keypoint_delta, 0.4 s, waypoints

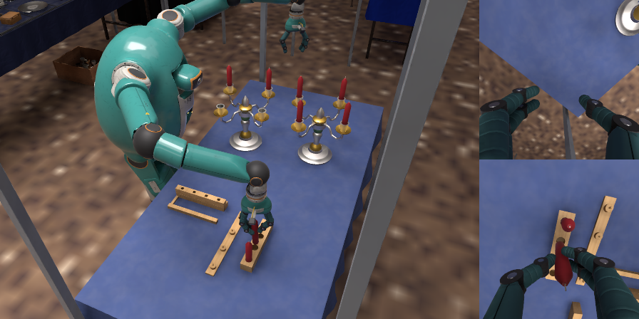R 36 995 807, 1 100 -1, -99 1 14, 9, tips 0 -12 144, 12 11 146, -12 16 146. L 231 835 1706, 0 100 0, -97 0 -26, 60, tips 0 39 145, 12 -38 147, -12 -38 147. Base. Camera 1883, -1 66 75, 100 2 0

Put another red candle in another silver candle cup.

R506430621493499502510499497t500523487i500482491m500480491 L500500500496500498504500501t500500500i500500500m500500500 B500500500
